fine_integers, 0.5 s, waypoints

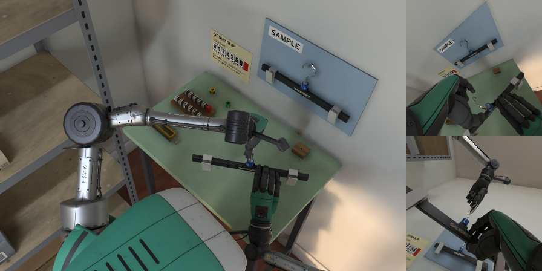R 513 -23 166, 95 32 5, -7 3 100, 18, tips 15 25 125, 22 59 126, 4 59 125, -13 57 121, -27 55 109. L 508 12 278, 3 1 -100, -100 -4 -3, 33, tips 15 -13 124, 15 -80 125, 6 -43 75, -10 -40 66, -21 -39 60. Base. Camera -115 -176 1144, 54 29 -79, 48 -88 0
51310,-2281,16623,9618,14135,14346,1840,1508,2527,12456,2164,5875,12624,359,5859,12539,-1263,5746,12138,-2733,5464,10947,50790,1162,27787,-22455,21573,-222,3347,1533,-1336,12393,1537,-8026,12535,584,-4340,7462,-981,-4017,6606,-2148,-3898,5963,0,0,0

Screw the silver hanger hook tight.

51294,-2296,16615,9630,14138,14354,343,1613,5242,11616,2037,4386,12075,414,5298,12280,-1203,5273,11956,-2733,5460,10948,50933,1233,27847,-30521,6333,-411,1875,1535,-2466,12394,1537,-6892,12536,583,-4332,7478,-982,-4017,6630,-2133,-3906,5964,9,-10,-1
